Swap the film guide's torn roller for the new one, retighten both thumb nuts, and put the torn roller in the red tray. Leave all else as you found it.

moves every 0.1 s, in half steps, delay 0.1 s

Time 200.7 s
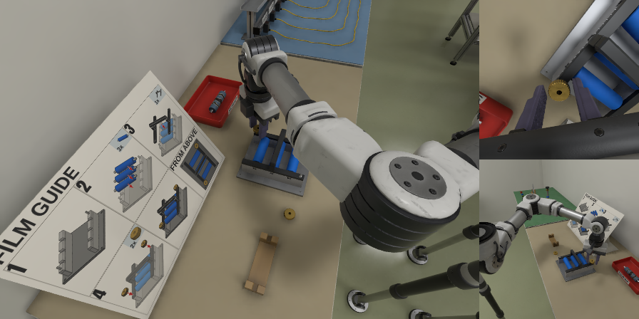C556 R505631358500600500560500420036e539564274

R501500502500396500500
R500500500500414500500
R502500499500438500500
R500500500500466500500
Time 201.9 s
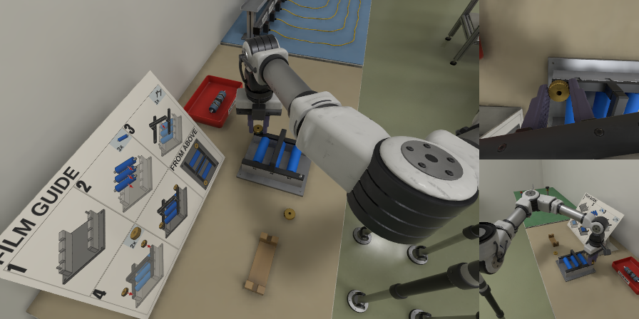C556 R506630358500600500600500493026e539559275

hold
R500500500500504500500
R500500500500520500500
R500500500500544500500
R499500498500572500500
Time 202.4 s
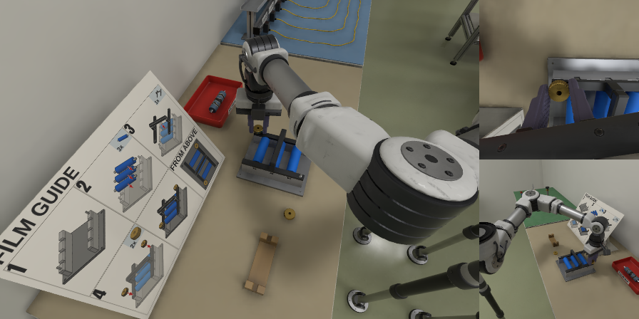C556 R506630358500600500599500488026e539560275

R499500498500594500500e496524498
R499500498500604500500
R499500498500606500500
R499500498500606500500
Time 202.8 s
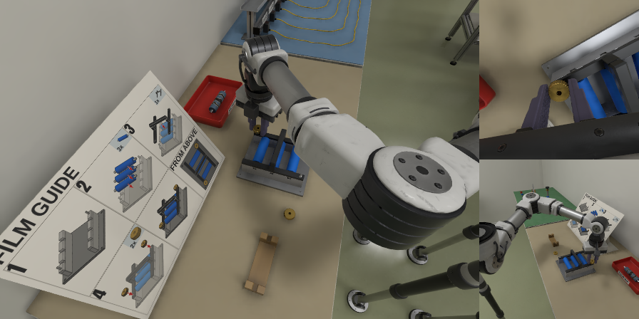C556 R506630358500600500575500434026e539563274

R499500498500606500500
R499500498500606500500
R500500500500606500500
R500500500500606500500
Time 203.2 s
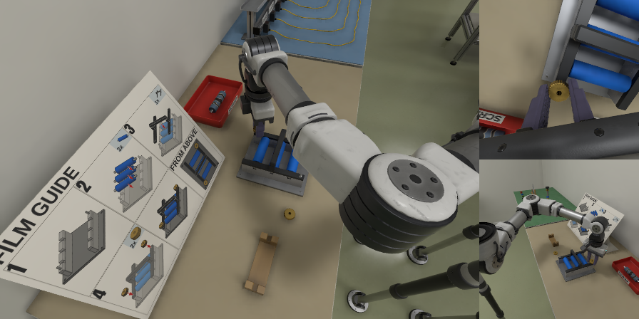C556 R506630358500600500510500401026e539566274

R497500500500606500500
R499500498500606500500
R499500498500606500500
R499500498500606500500
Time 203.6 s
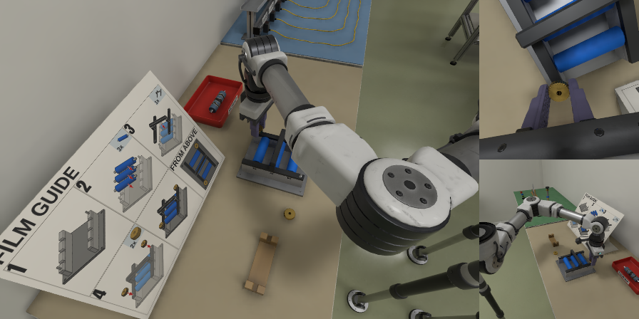C556 R506631358500600500440500420026e538568274

R500500500500606500500
R498500501500606500500e499516498
R498500501500608500500
R498500501500608500500
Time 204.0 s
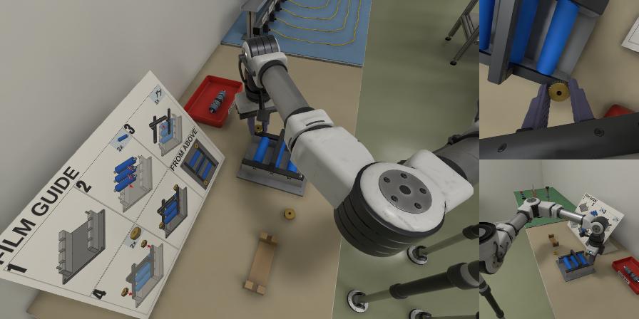C556 R506631358500600500402500482026e538570274

R497500500500606500500
R500500500500606500500
R500500500500606500500
R500500500500606500500
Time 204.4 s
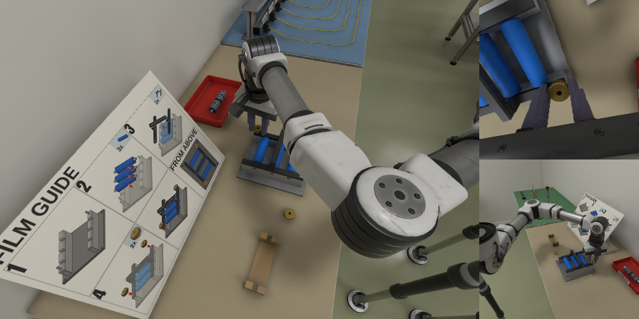C556 R506631358500600500416500554026e538572274

R500500500500606500500
R500500500500606500500
R500500500500608500500
R500500500500608500500
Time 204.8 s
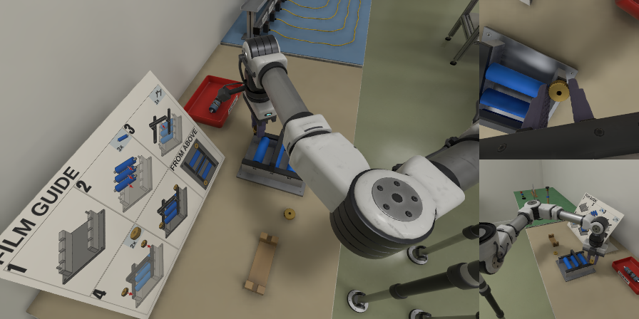C556 R506631358500600500475500597026e538574274

R500500500500606500500
R500500500500606500500e498514501
R500500500500602500500
R500500500500586500500
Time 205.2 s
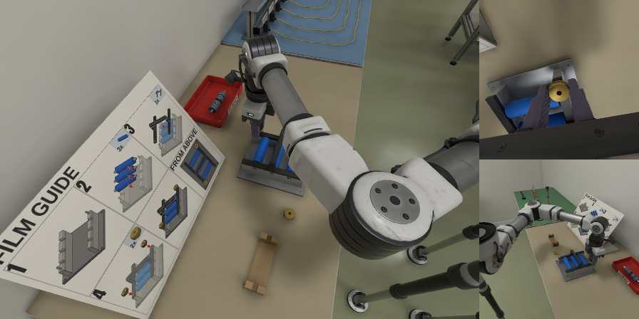C556 R506631358500600500548500588026e538575274

R500500500500564500500
R500500500500536500500
hold
hold
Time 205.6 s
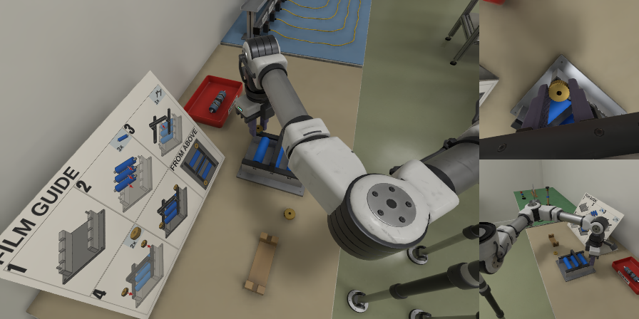C556 R506631358500600500583500556026e538576274

hold
R500500500500500500515
R500500500500500500511
hold
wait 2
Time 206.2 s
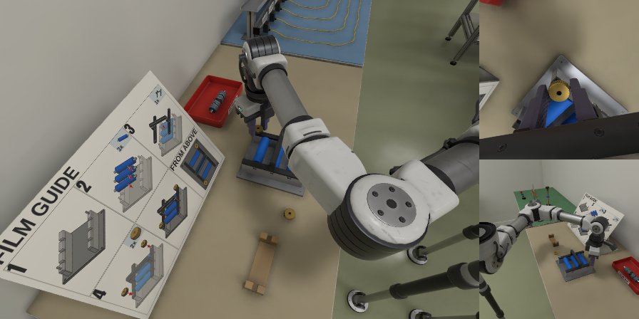C556 R506631358500600500583500556037e538576274

hold
R500500500500488500500
R500500500500468500500
R500500500500442500500
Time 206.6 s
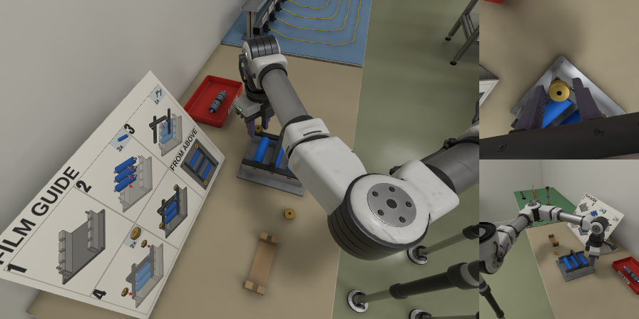C556 R506631358500600500580500560037e538576274

R500500500500416500500
R500500500500400500500
R500500500500394500500
R500500500500394500500
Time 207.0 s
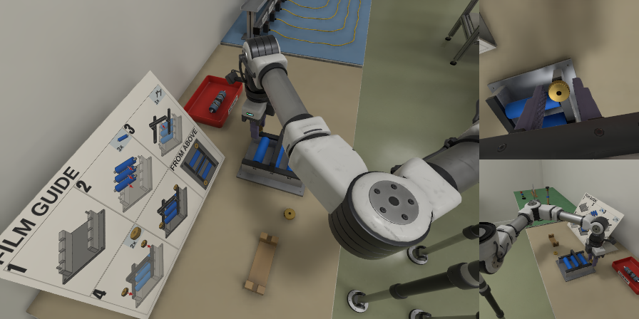C556 R506631358500600500532500595037e538575274

R500500500500394500500e500500500
R500500500500394500500
R500500500500394500500
R500500500500394500500
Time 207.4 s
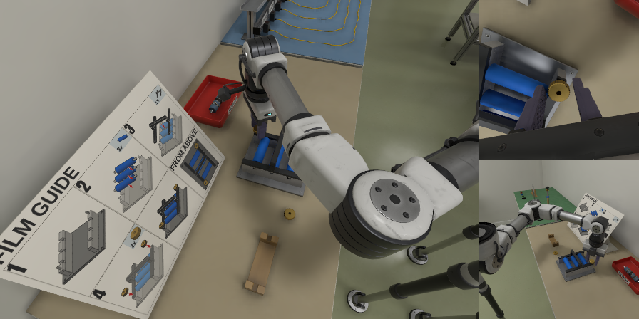C556 R506631358500600500459500591037e538574274

R500500500500394500500
R500500500500394500500
R502500499500394500500
R502500499501394502500
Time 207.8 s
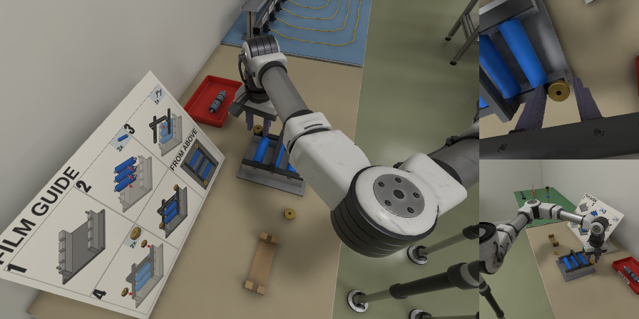C556 R506631358500600500408500539037e538572274

R500498500501394502500e503496495
R500498500500394500500
R500500500500394500500
R500500500500394500500
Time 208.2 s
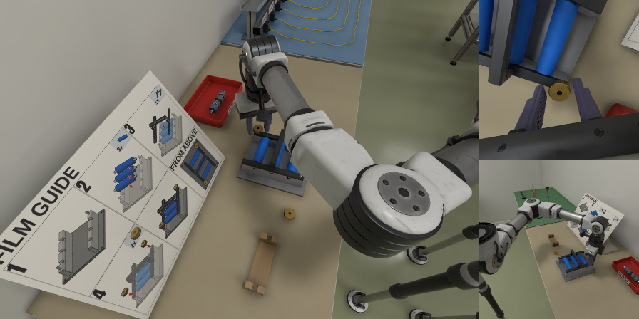C556 R506631358500600500406500466037e538571273

R500500500500394500500
R500500500500392500500
R500500500500394500500e500496500
R500500500500394500500
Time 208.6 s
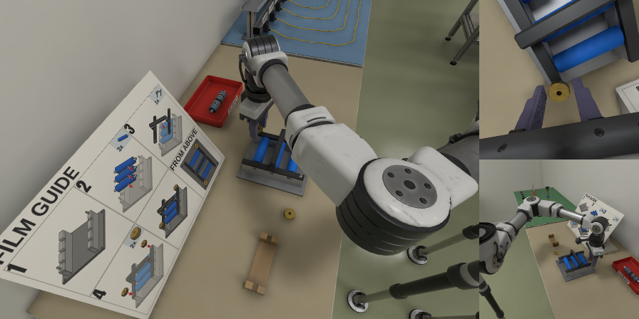C556 R506631358500600500455500411037e538568274

R498500501500394500500
R498500501500394500500
R500498500500394500500
R500498500500394500500
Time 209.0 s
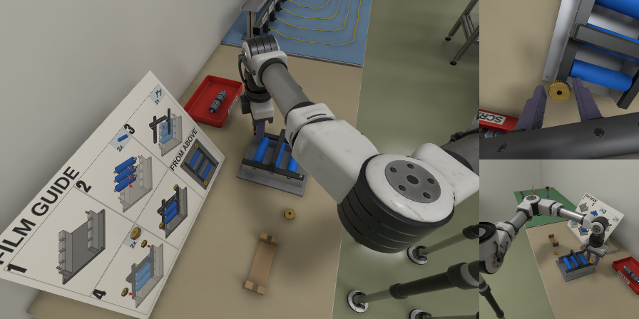C556 R505631358500600500527500404037e538566274

R500500500500394500500
R500500500500394500500
R500500500500392500500
R500500500500404500500e501490502
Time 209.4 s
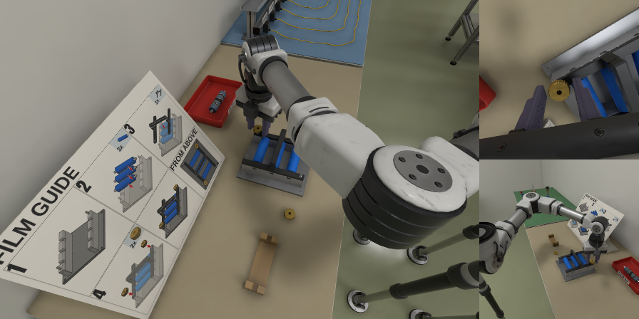C556 R506630358500600500585500448037e539563274

R500500500500424500500
R500500500500452500500
R500500500500478500500
R500500500
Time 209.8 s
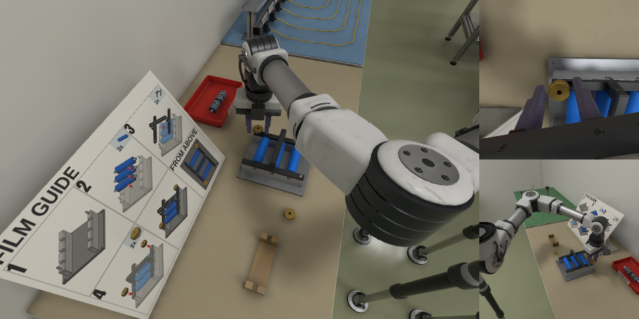C556 R506630358500600500600500492037e539561275

hold
hold
R500500500500500500463
hold
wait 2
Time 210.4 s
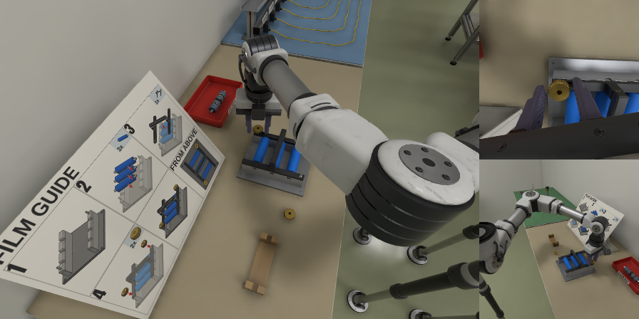C556 R506630358500600500600500493031e539560275

hold
hold
R500500500500512500500
R499500498500532500500
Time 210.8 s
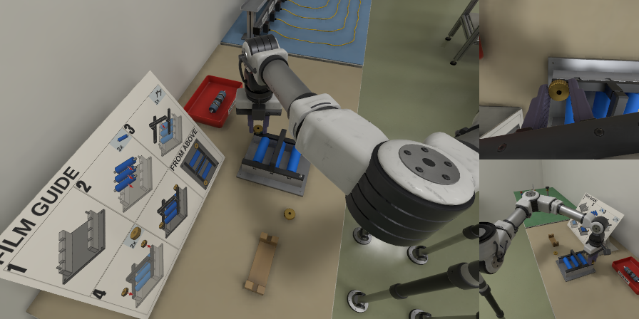C556 R506630358500600500600500493026e539560275

R499500498500558500500
R499500498500584500500
R499500498500600500500
R499498498500604500500
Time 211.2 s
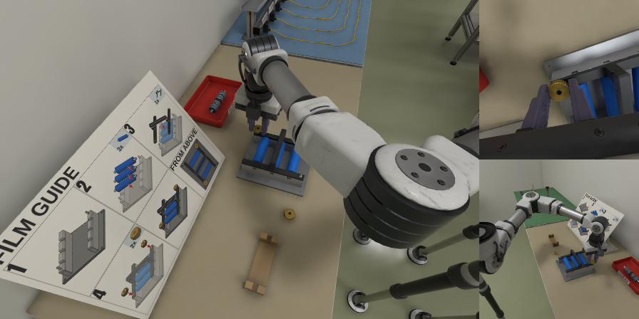C556 R506630358500600500590500457026e539562274

R499498498500606500500
R499498498500606500500
R499498498500606500500e499518496
R499500498500606500500
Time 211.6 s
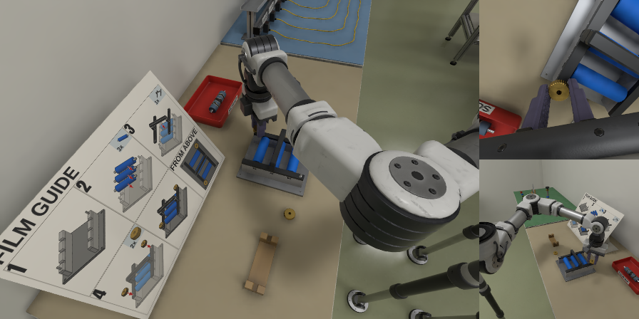C556 R506630358500600500529500404026e539565274

R499500498500606500500
R499500498500606500500
R499500498500606500500
R499500498500608500500
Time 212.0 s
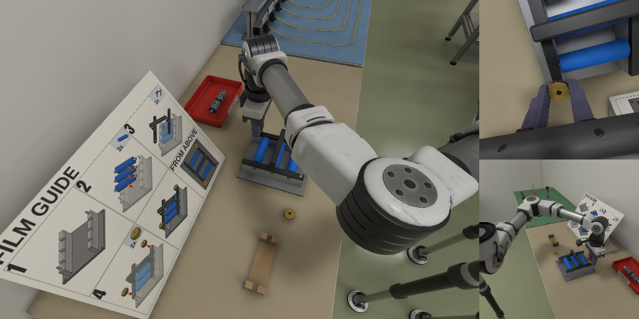C556 R506630358500600500456500410026e538568274

R499500498500608500500
R499500498500606500500
R499500498500606500500
R499500498500606500500e499518498
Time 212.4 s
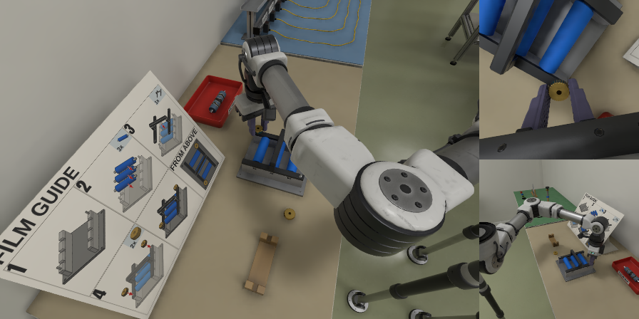C556 R506631358500600500407500465026e538570274

R499500498500606500500
R499500498500606500500
R499500498500606500500
R499500498500606500500
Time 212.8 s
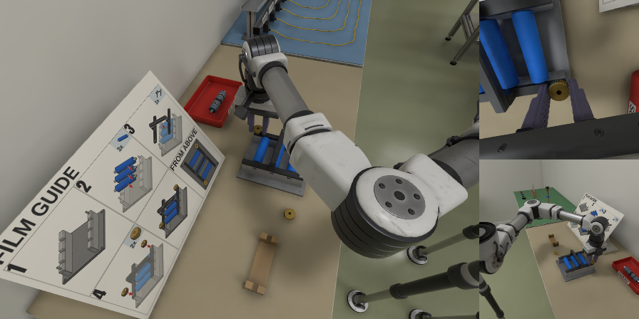C556 R506631358500600500407500538026e538572274

R499500498500606500500
R499500498500606500500
R499500498500608500500
R499500498500608500500
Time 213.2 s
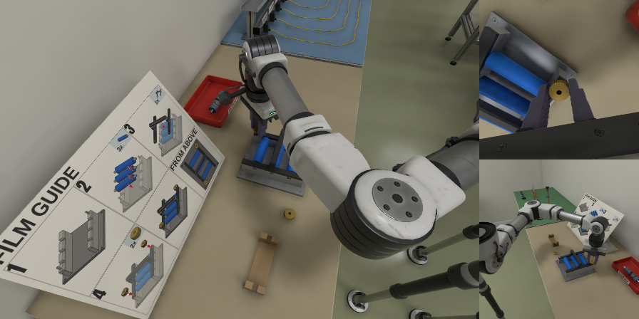C556 R506631358500600500458500591026e538573273

R500502500500606500500
R500500500500606500500e498514501
R500500500500606500500
R500500500500606500500
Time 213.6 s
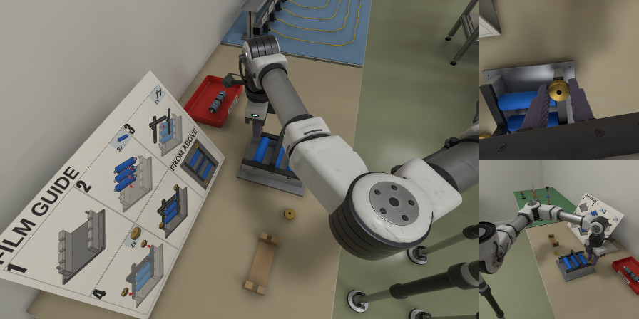C556 R506631358500600500531500595026e538575273

R500500500500596500500
R499500498500576500500
R499500498500548500500
R499500498500522500500
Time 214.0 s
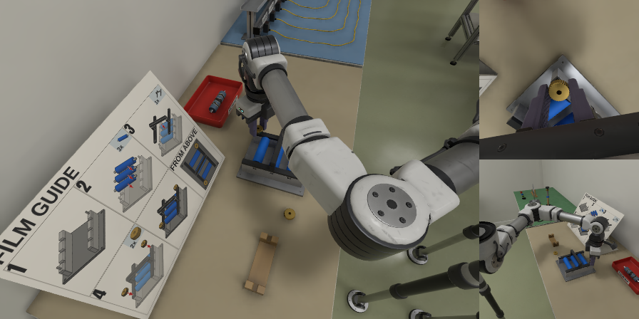C556 R506631358500600500580500560026e538576273

hold
hold
R500500500500500500515
R500500500500500500511
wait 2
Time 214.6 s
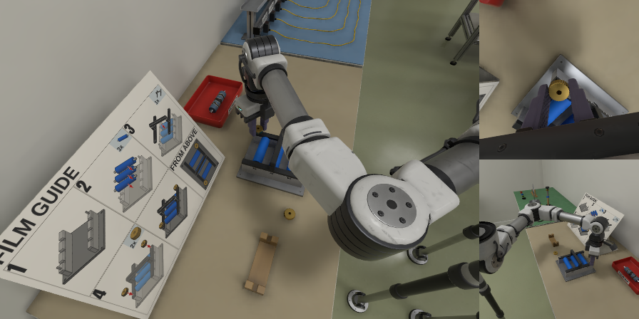C556 R506631358500600500583500555026e538576273

hold
hold
R500500500500496500500
R500500500500478500500
R500500500500456500500
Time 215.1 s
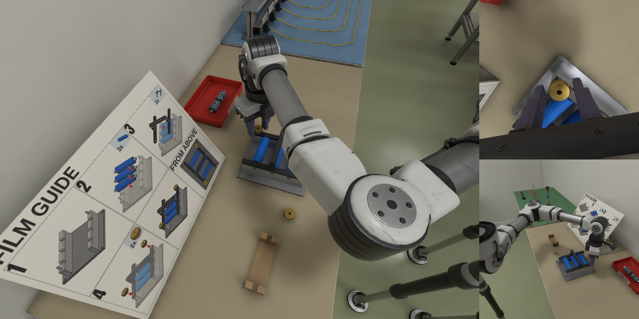C556 R506631358500600500583500556037e538576273

R500500500500428500500
R500500500500408500500
R500500500500396500500
R500500500500394500500
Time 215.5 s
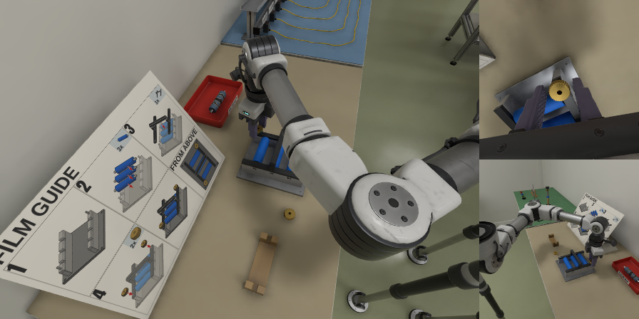C556 R506631358500600500550500587037e538575273

R500500500500394500500e500502500
R500500500500394500500
R500500500500394500500
R500498500500394500500
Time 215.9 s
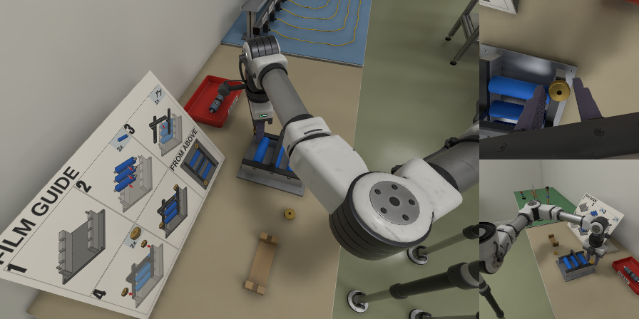C556 R506631358500600500477500597037e538575273

R500500500500394500500
R500500500502394499500
R500500500502394499500
R500500500500392500500
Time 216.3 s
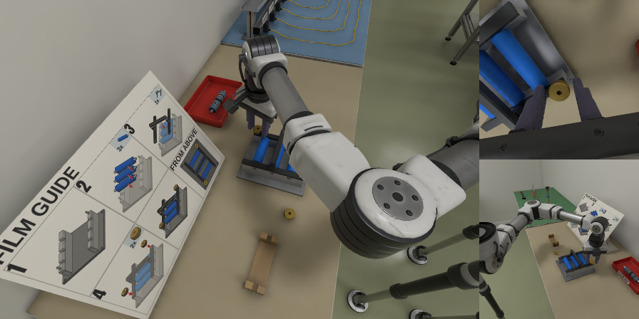C556 R506631358500600500417500556037e538573274

R500500500500392500500
R500498500500394500500
R500498500500394500500e502494499
R500500500500394500500
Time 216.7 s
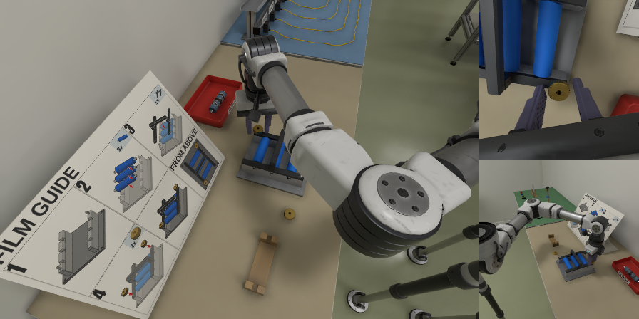C556 R506631358500600500401500484037e538571273

R501500502500394500500
R500500500500394500500
R500498500500394500500
R500500500500394500500e502492499
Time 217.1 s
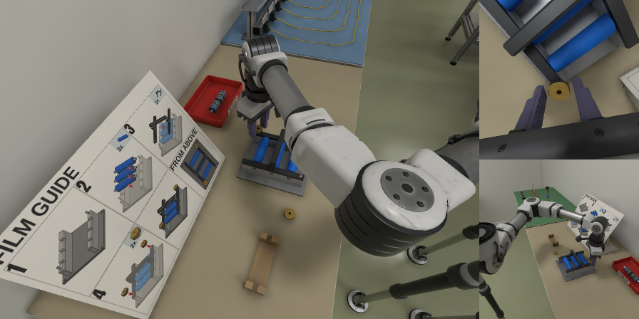C556 R506630358500600500439500421037e538569274

R500500500500394500500
R500502500500394500500
R500500500500394500500
R500500500500394500500
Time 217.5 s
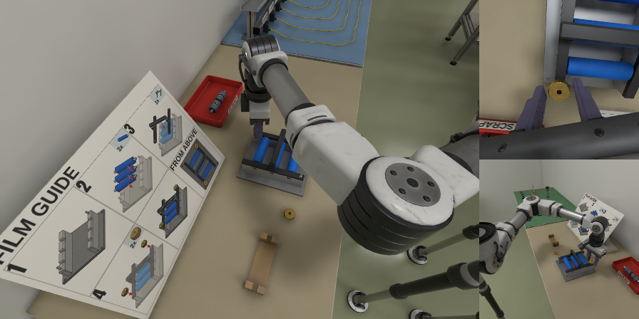C556 R506630358500600500509500400037e539567274

R500500500500394500500
R502500499500394500500e501490502
R502498499500394500500
R500500500500396500500
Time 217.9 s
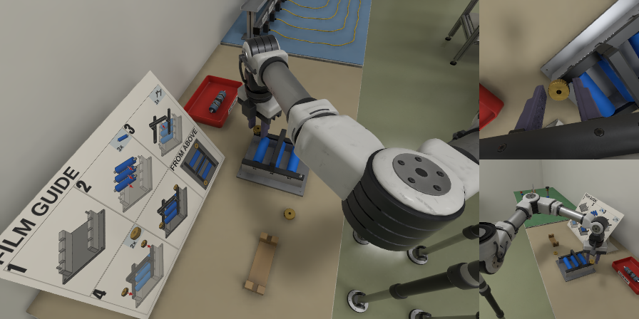C556 R506630358500600500574500433037e539563274

R500500500500414500500
R500500500500438500500
R500500500500466500500
hold
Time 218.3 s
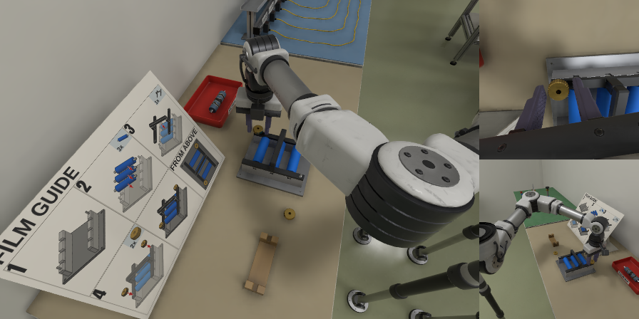C556 R506630358500600500599500487037e539561274

hold
hold
R500500500500500500463
hold
hold
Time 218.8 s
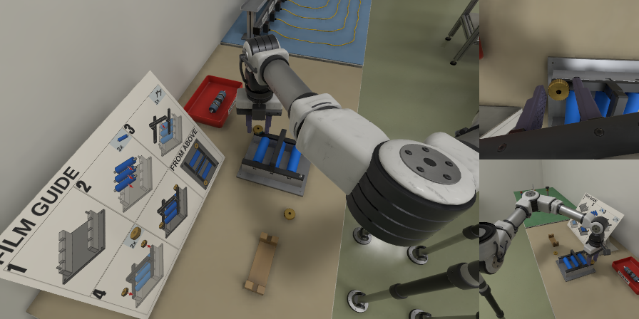C556 R506630358500600500600500493037e539560275

hold
hold
hold
R500500500500512500500
R500500500500530500500
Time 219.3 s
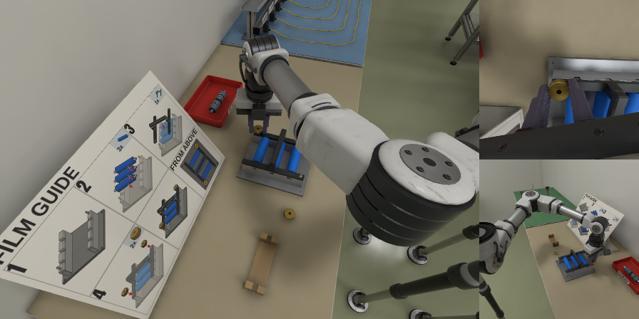C556 R506630358500600500600500493026e539560275

R500500500500558500500
R500500500500584500500
R500500500500600500500e496524498
R500500500500604500500
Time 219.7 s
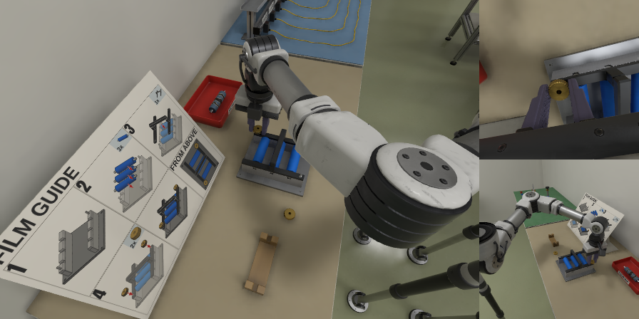C556 R506630358500600500590500457026e539562274

R500500500500606500500
R500500500500606500500
R500500500500606500500
R500500500500606500500
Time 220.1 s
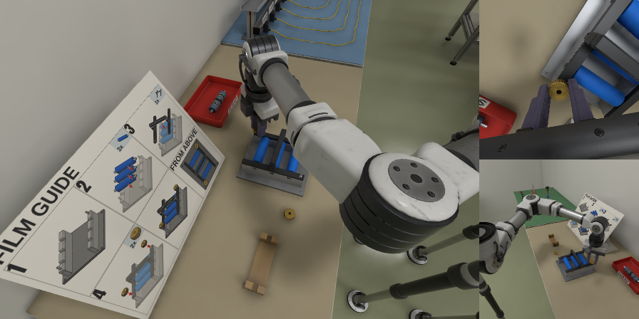C556 R506630358500600500538500407026e539566274

R500500500500608500500
R500500500500608500500
R500500500500606500500
R500500500500606500500
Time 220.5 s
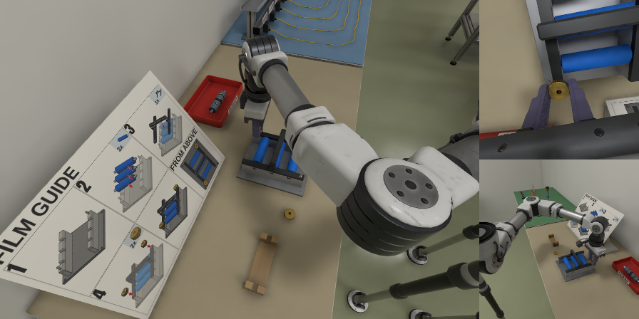C556 R506630358500600500464500407026e538568274

R499500498500606500500
R499500498500606500500e499516498
R499500498500606500500
R499500498500606500500
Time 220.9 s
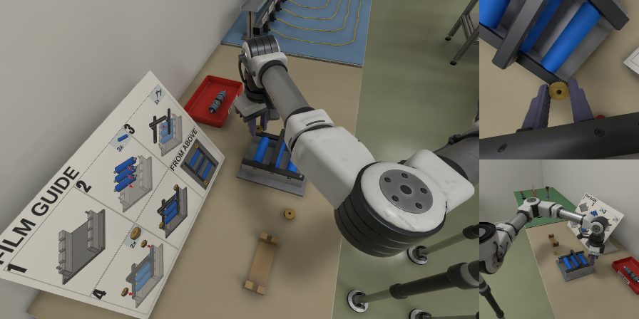C556 R506631358500600500410500456026e538570274

R499500498500606500500
R499500498500606500500
R499500498500608500500
R499500498500608500500
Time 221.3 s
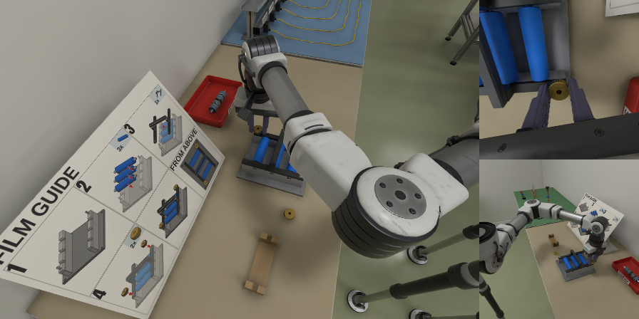C556 R506631358500600500404500529026e538572273

R499500498500606500500
R499500498500606500500
R499500498500606500500
R499500498501606502500e500510500
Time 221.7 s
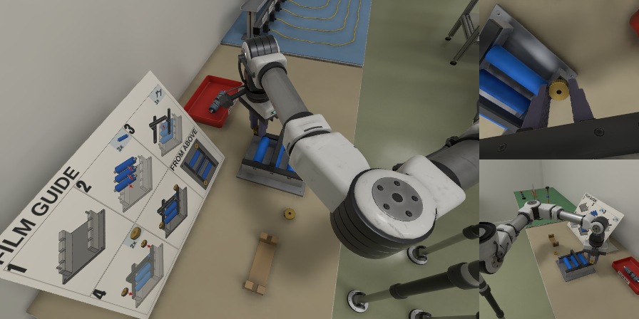C556 R506631358501600500450500586026e538573274

R499500498501606502500
R498500501501606502500
R498500501500606500500
R498500501500606500500
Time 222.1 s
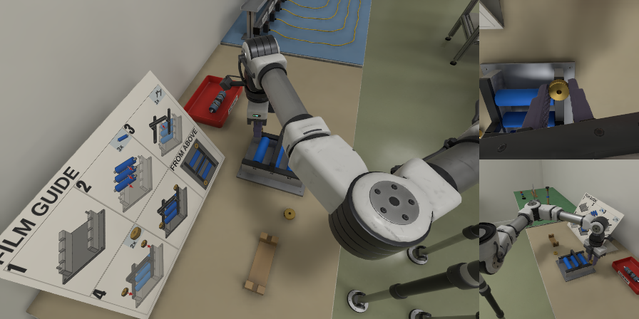C556 R506631358500600500522500598026e538575274

R497500500501596502500
R499500498501576502500
R500500500501548502500
R498500501500522500500
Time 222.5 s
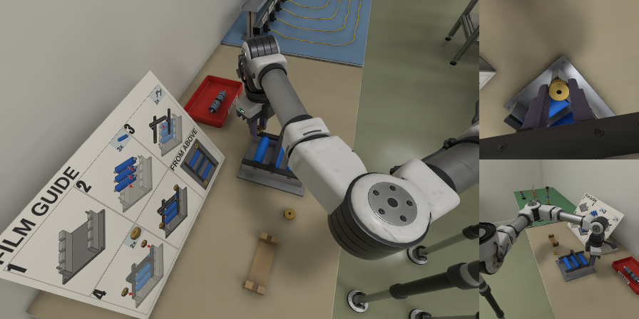C556 R506631358500600500577500564025e538576274

hold
hold
R500500500500500500514
R500500500500500500511
hold
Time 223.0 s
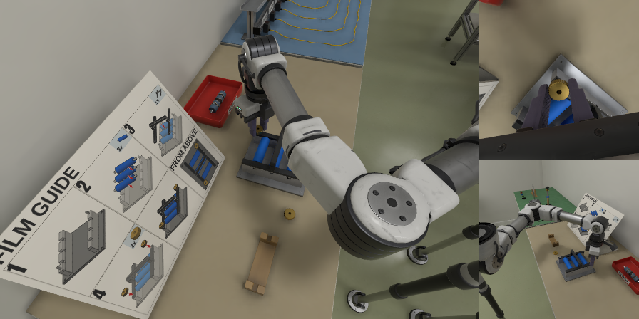C556 R506631358500600500583500556025e538576274

hold
R500500500500496500500
R498502501500478500500
R498502501500456500500e500502500
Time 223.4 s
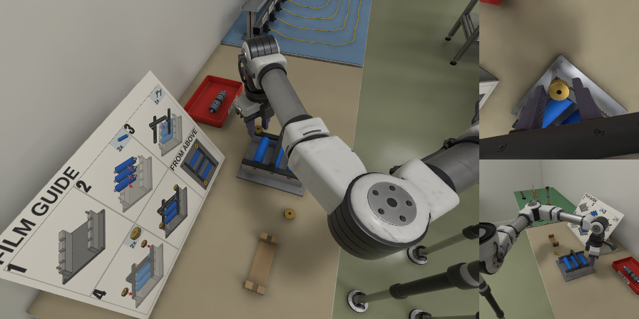C556 R506631358500600500583500556036e538576274

R500500500500428500500
R500498500500408500500
R500498500500396500500e500496500
R500500500500394500500
